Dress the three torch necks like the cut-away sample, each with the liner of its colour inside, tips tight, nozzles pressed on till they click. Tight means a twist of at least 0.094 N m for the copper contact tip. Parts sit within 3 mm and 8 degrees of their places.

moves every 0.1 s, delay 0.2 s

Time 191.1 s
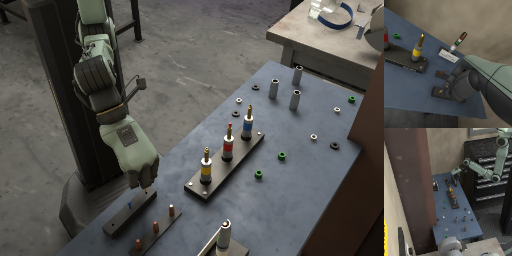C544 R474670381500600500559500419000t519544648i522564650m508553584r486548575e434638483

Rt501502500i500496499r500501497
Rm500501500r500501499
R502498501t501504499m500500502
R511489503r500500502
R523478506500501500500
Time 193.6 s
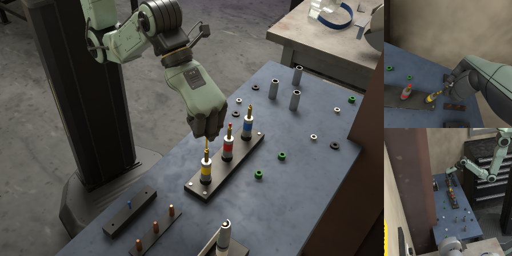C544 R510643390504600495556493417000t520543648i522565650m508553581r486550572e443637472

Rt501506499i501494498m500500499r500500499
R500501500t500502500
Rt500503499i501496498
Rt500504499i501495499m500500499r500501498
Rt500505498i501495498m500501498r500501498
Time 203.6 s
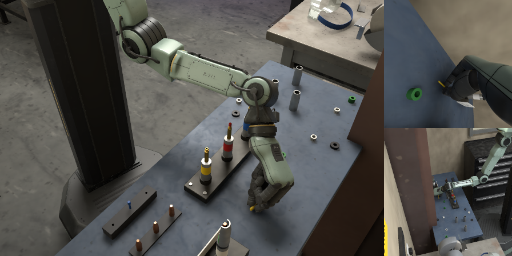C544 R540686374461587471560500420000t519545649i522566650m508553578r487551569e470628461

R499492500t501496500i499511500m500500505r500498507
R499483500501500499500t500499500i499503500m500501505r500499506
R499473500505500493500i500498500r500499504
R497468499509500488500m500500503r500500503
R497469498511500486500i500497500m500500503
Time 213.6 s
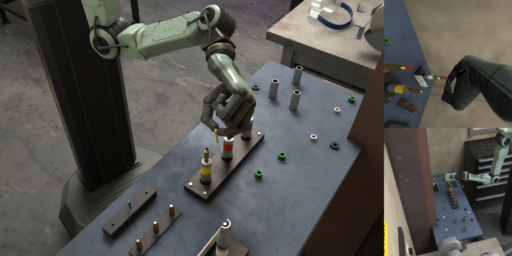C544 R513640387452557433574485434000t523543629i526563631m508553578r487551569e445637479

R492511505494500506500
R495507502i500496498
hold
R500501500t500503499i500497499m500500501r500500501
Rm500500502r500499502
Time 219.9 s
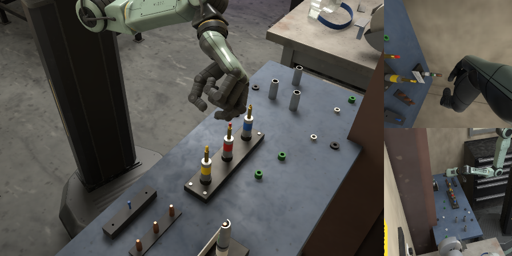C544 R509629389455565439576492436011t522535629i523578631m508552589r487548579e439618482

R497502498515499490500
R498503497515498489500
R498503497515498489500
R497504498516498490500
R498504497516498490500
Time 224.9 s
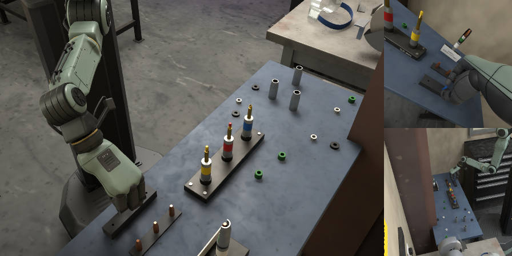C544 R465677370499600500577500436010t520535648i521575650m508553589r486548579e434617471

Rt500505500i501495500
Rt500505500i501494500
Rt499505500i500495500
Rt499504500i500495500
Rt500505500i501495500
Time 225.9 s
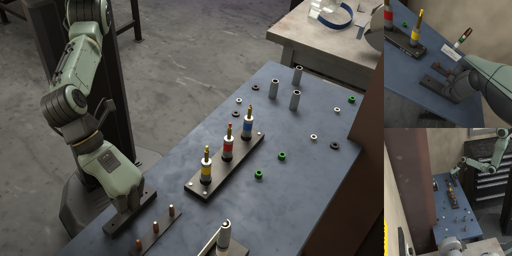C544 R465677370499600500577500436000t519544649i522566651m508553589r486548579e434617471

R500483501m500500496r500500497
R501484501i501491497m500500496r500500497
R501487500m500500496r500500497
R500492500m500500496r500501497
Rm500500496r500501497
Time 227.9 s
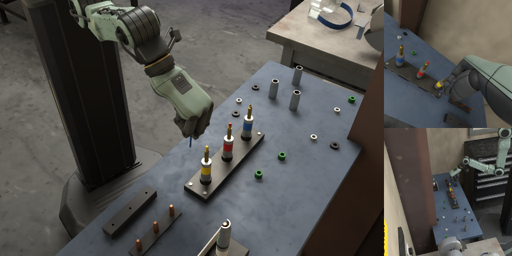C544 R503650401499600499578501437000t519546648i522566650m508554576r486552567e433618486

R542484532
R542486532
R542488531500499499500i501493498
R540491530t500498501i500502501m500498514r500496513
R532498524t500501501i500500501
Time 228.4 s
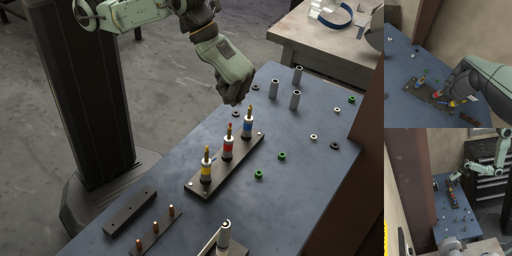C544 R527641419499600499578500437000t520548647i522562649m508554576r486552567e437618483

R522505517t500502501
R511505509t500504500i500498500
Ri501495499m500501500
Rt501507497i501491497m500500497r500501497
Rt501509497i501490497m500499496r500500496
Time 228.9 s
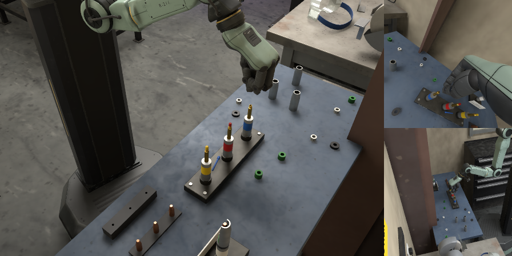C544 R539641429499600499578500438000t519548649i522564651m508552590r486548580e442617480

Rt501510497i501490497m500500496
Rm500500497r500500497
Rt501502499i500501500
Rt500483503i498524504m500500501r500501500
Rt499464503i496550502m500500503r500500503
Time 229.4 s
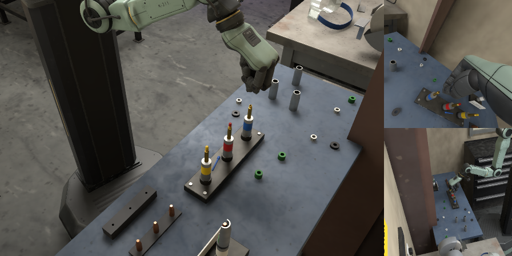C544 R539641428500600499578500438000t519547649i523561650m508552585r486549575e442617480

Rt501453501i497556499m500500505r500500504
Rt501460497i499539496r500499504
Rt502473496
Rt500484496i500510497
Ri500506498
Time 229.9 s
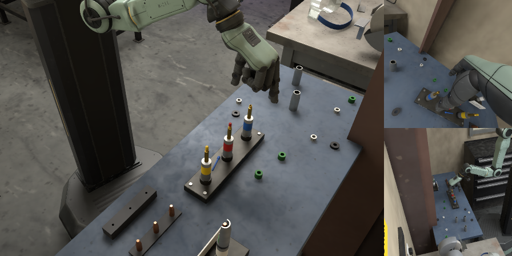C544 R539641428500600500578500438067t520499650i519618651m508552589r486548579e442617480

hold
Rt500501500i500499500
R495501494t500509502i500495501
R486504485t500512501i500493500
R478513478500501500500t500513501i500493499
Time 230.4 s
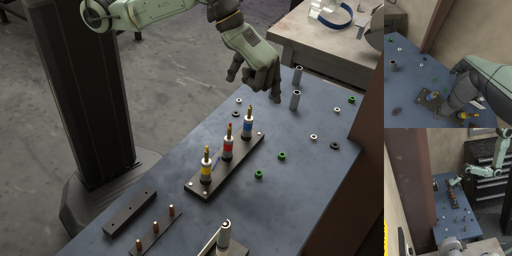C544 R539641428500600499578500438079t520488647i519620650m508552590r486548580e442617480

R475523475500502500500t500511500i500495499
R475530473500502500500t500511500i500494499
R476534473500502500500t500510498i500492500
R477533474500502500500t500510492i500490496
R477532476499502500500t501511485i500489490
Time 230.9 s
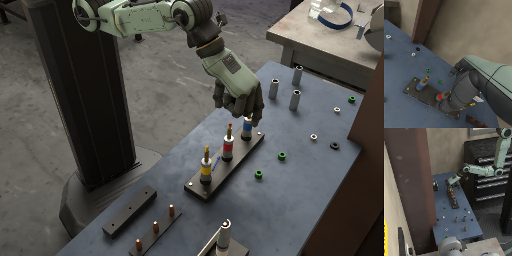C544 R527653415500600500577501436054t520507649i520608650m508552590r486548580e437618483

R481528480t502510482i501490485
R486523486i502491484
R492514492t501506494i502491490
R497506497t501508499i502491496
Rt500510500i501490500
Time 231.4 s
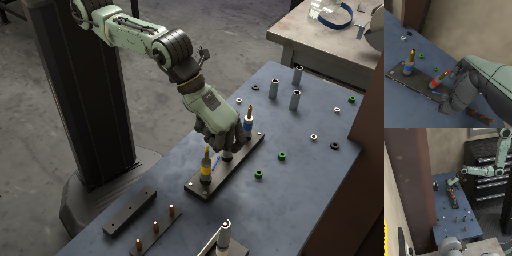C544 R517668405500600500576500435030t522523629i521590632m508552590r486548580e434618484

Ri501489500
Ri501495500
Rt501504500i501495500
Rt500506500
Rt500497499i500496499m500500499r500500499
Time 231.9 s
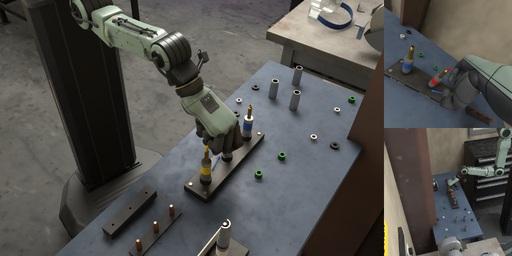C544 R517668404500600500576500435013t522533629i523577631m508552590r486548580e434618485

Rt500497499i500499499m500501500r500501500
Rt500500499m500501500
Rt500503500m500500501r500500501
Rt500504500
Rt500501500i500499500
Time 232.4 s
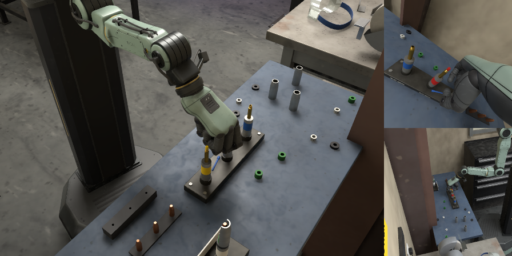C544 R517668404500600500576500435010t522535628i524574630m508553589r486549579e434618485

R501501501
R502503503i500500501
R502506504t500502499i500498499m500500498r500500498
R501511503t500502500i500500501m500500499r500500499
R500513501i500498500
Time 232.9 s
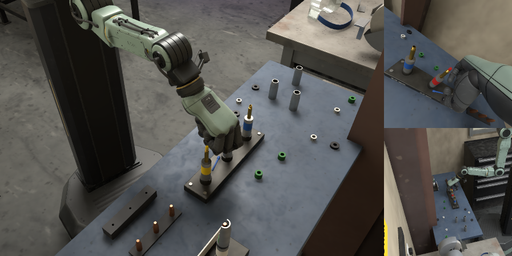C544 R517669405500600500576500435008t522537628i524574631m508552590r486548580e434618485

R499511500t500500501i500501501m500500501r500500501
R500508500t500500501
Ri500501500
R500501500
hold
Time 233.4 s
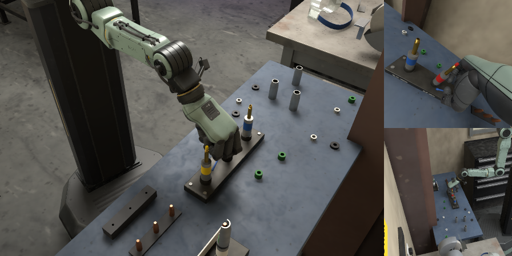C544 R517675406500600500576500435006t522538629i524574631m508552589r486548580e433618485

hold
R500503499
R500506499
R500510499
R500513500
R500515500
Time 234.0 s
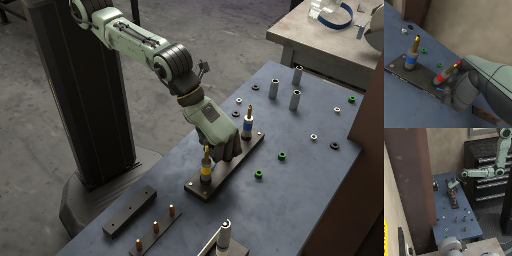C544 R517677405500600500576500435006t522538629i524574631m508552590r486548580e433618485

R500515500
R500514500
R500513500t500502500i500498500
R500509500t500505500i501495500
R500504501
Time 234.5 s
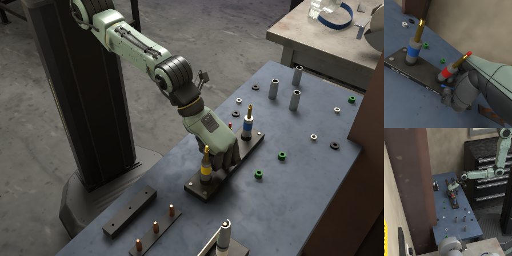C544 R517685405500600500576500435006t522538629i524574631m508552590r486548580e434618485

Rt500504500i501495500
Rt500503499i500495500
Rt500503499i500495500
Rt500503500i500495500
Rt500503500
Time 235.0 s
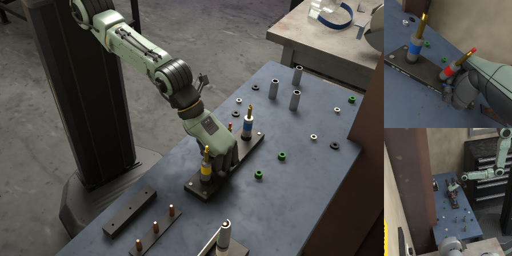C544 R517686405500600500576500435000t522544629i525566630m508552590r486548580e434618485

Rt500499500i500500501
Rt500501499i500498499m500500499r500500499
Rt500502498i500497498m500499496r500500496
R499498500
R498494501t500503498i500496498m500500496r500500496
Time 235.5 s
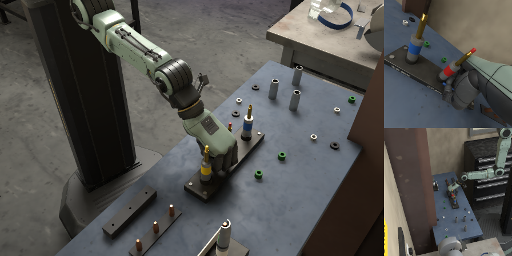C544 R517686405500600500576500435000t522546628i525564631m508552589r486548579e434618485

R498491501t500503499m500500496r500500497
R498489501i501497498m500500496r500500497
R499485501m500500496r500501497
R499483501
R499481501m500501497r500501497
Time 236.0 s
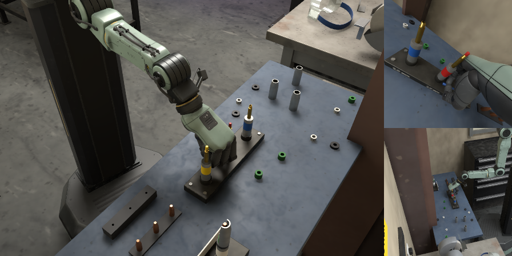C544 R516682406500600500576500434000t522546628i525563631m508552582r486548573e433618486

R499481500
R500488499
Rm500501499r500501499
hold
R500500500
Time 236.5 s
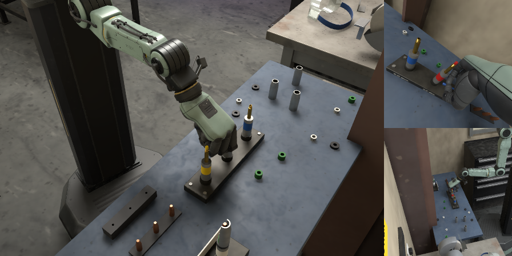C544 R516674406500600499576500435000t522546628i526563630m508553579r486550570e432618486

R500497500
R500487500
R500476501
R498472502500499500500
R495475504500496500500
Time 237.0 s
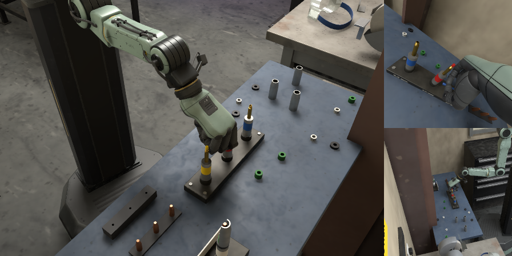C544 R516670406500600499576500434000t522546628i526563630m508554578r486551569e432618486

R493483506501490500500
R491492507501484501500
R490497508500482501500
R489499508500482500500
R488500508501482500500
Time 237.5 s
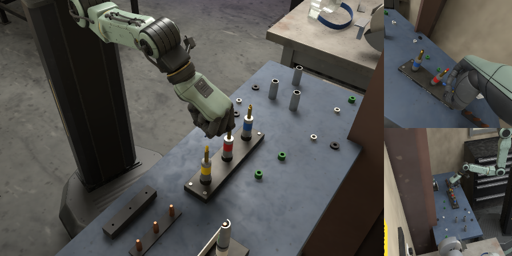C544 R512660409499600499586500449000t522546628i526563630m508554578r486551569e432618487

R488501508501482500500
R490503508501482500500
R491506508501482500500
R492508506500482501500
R493510505500482501500
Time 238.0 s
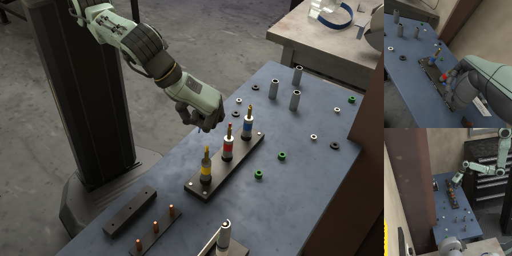C544 R506661414500600499598500482000t522546628i526563630m508554578r486551569e432618487

R494511504501482500500
R495513503501482500500
R496514503500482501500
R497514502500482501500
R497514501501482500500
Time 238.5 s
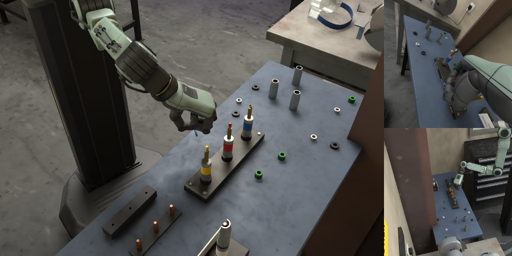C544 R503667416500600499599500517000t522546628i526563630m508554578r486551569e434618483

R498513501501482500500
R499514501500482500500
R500514501500482500500
R499514500500482500500
R499514500500482501500
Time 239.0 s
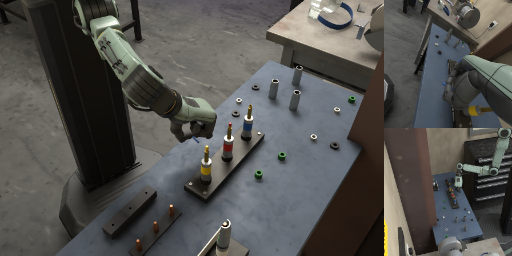C544 R502675417500600499587500549000t522546628i526563630m508554578r486551569e439617475

R500514500500482501500
R500513500500482500500
R500512500500484500500
R500512500500486500500
R500515500500488500500t501503499i500497499
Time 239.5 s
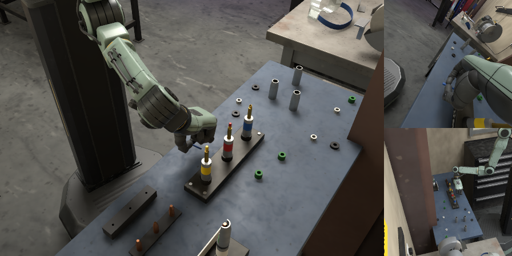C544 R502683417500600499565500576000t522546628i526563630m508554578r486551569e444616466

R500517500500491500500
R500513500
R500508500t501502499i500498499
R500505500500500500500t500501500i500499500
R500503500t500499500i500501500
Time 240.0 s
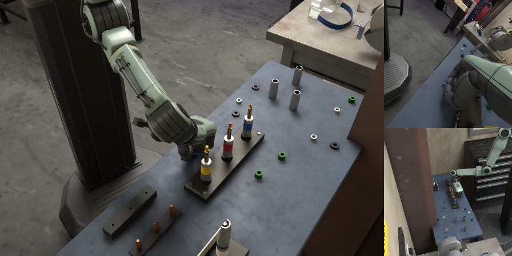C544 R502690417500600500552500586000t522546628i525563631m508554578r486551569e448614460

hold
Rt500499500i500502500
Rt500498500i500502500
Rt500496500i500504500
R499499500t500493500i499511500m500499503r500499503
